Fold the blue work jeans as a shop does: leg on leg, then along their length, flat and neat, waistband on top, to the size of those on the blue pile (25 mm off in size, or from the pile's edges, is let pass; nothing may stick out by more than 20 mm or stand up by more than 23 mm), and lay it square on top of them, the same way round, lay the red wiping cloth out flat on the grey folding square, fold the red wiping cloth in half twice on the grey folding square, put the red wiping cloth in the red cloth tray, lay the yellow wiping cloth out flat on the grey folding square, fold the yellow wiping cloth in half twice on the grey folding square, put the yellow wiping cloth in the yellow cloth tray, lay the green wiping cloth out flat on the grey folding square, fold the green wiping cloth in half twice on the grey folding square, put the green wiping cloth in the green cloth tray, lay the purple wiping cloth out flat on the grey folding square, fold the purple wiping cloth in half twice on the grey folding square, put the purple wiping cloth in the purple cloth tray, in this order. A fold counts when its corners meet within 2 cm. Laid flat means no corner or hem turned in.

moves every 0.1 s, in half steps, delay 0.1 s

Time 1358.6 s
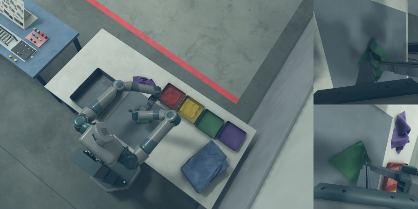C570 R497999423526588538551453572003e547925378 L502999429472587459451450429000e439963455

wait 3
R496498499 L496498499
hold
hold
R497498500
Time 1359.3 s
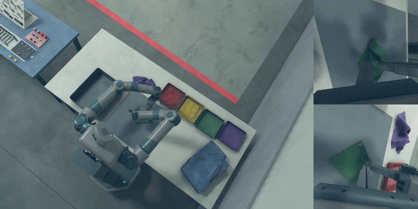C570 R497999423526588538551453572003e546925378 L502999429472587459451450429000e438963455

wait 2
L496500499
L496502499
L494506500
L494508500
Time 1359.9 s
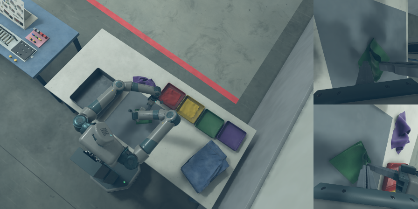C570 R497999423526588538551453572003e546925378 L502999429472587459451450429000e438964456

L496508499
L496506499
L499504499
L500502500
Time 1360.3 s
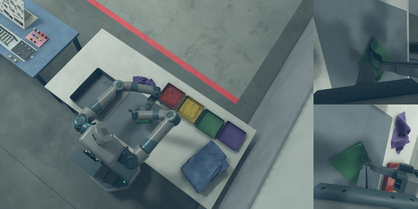C570 R497999423526588538551453572003e546925378 L501999429472587459451450429000e438964456

L503500503
L503500506
L505498507
L505498510
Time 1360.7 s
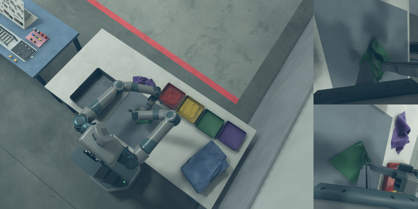C570 R497999423526588538551453572003e546925378 L502999430472587459451450429000e438965455

L505498510
L505498510
L506498508
L506498508
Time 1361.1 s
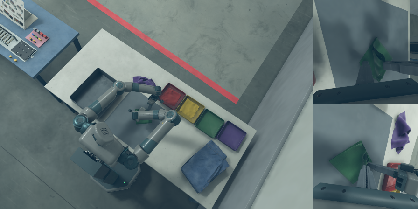C570 R497999423526588538551453572003e546925378 L503999432472587459451450429000e439965454

L505498507
L503498506
hold
hold
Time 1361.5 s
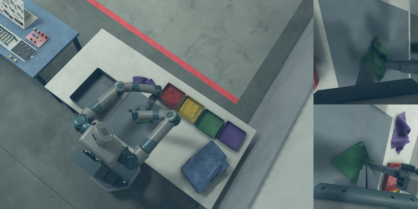C570 R497999423526588538551453572003e546925378 L504999433472587459451450429000e441965453

hold
L499496499
hold
L499494499
L499494499
L500494500
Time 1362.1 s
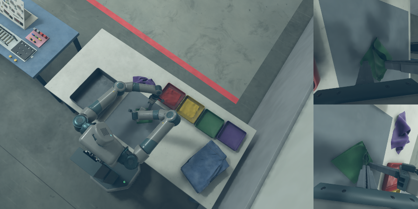C570 R497999423526588538551453572003e546925378 L504999433472587459451450429000e441965453

L501496501
L503496503
L503498506
L503498508
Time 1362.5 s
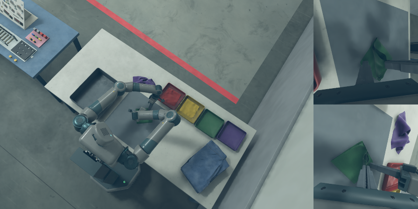C570 R497999423526588538551453572003e546925378 L505999433472587459451450429000e441965453

L503498508
L503498508
L503498508
L505498507
